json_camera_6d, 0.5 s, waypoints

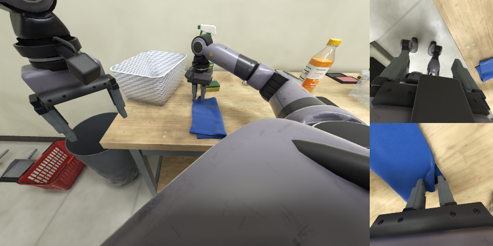R 64 -123 598, 1 73 68, -93 -24 28, 28. L -188 -3 280, 0 73 68, 73 -47 50, 94. Camera 351, 0 -73 -68
{"right": {"position": [0.064, -0.123, 0.598], "rotation": [-0.370, 0.639, -0.675, -0.929, -0.244, 0.278], "gripper": 0.028}, "left": {"position": [-0.188, -0.003, 0.280], "rotation": [-0.683, -0.499, 0.534, 0.730, -0.467, 0.499], "gripper": 0.094}}

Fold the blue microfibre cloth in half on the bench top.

{"right": {"position": [0.043, -0.105, 0.529], "rotation": [-0.666, 0.518, -0.536, -0.745, -0.450, 0.491], "gripper": 0.028}, "left": {"position": [-0.189, -0.003, 0.280], "rotation": [-0.683, -0.498, 0.534, 0.730, -0.468, 0.498], "gripper": 0.094}}
